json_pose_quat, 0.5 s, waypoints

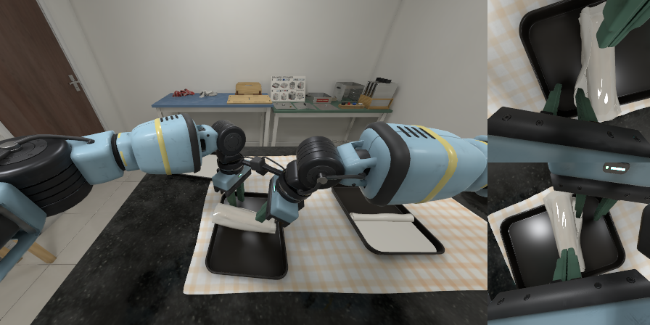R 473 -44 48, 14 40 -90, 98 -21 7, 0. L 546 21 21, -6 -9 -99, -83 55 0, 29. Base. Head 0 35. Camera 212 0 398, 82 0 -57, 0 -100 0
{"right": {"position": [0.473, -0.044, 0.048], "rotation": [0.111, -0.753, -0.620, -0.188], "gripper": 0.000}, "left": {"position": [0.546, 0.021, 0.021], "rotation": [0.049, 0.472, -0.880, 0.026], "gripper": 0.029}, "base": [0.000, 0.000, 0.000], "head": [0.002, 0.612]}

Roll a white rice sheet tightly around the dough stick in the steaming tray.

{"right": {"position": [0.474, -0.043, 0.046], "gripper": 0.005}, "left": {"position": [0.547, 0.021, 0.021], "rotation": [0.003, 0.476, -0.878, 0.049]}}
